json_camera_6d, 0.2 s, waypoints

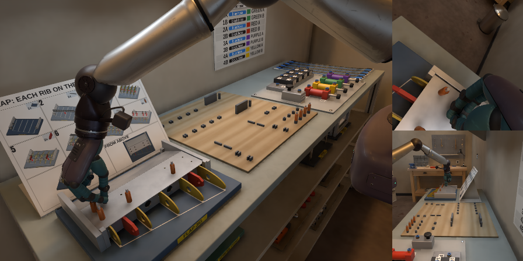R -200 140 553, 25 76 60, -63 60 -49, 0, tips 15 47 122, 23 51 125, 6 49 125, -10 43 57, -22 41 52. Base. Camera 444, -7 -89 -46
{"arm": {"position": [-0.200, 0.140, 0.553], "rotation": [0.731, 0.255, -0.633, -0.634, 0.599, -0.490], "gripper": 0.000, "thumb": [0.015, 0.047, 0.122], "index": [0.023, 0.051, 0.125], "middle": [0.006, 0.049, 0.125], "ring": [-0.010, 0.043, 0.057], "little": [-0.022, 0.041, 0.052]}, "base": [0.000, 0.000, 0.000]}

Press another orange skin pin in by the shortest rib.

{"arm": {"position": [-0.198, 0.133, 0.554], "rotation": [0.732, 0.255, -0.632, -0.633, 0.599, -0.491], "gripper": 0.000, "thumb": [0.016, 0.047, 0.122], "index": [0.023, 0.050, 0.124], "middle": [0.006, 0.047, 0.124], "ring": [-0.010, 0.043, 0.057], "little": [-0.021, 0.041, 0.052]}, "base": [0.000, 0.000, 0.000]}
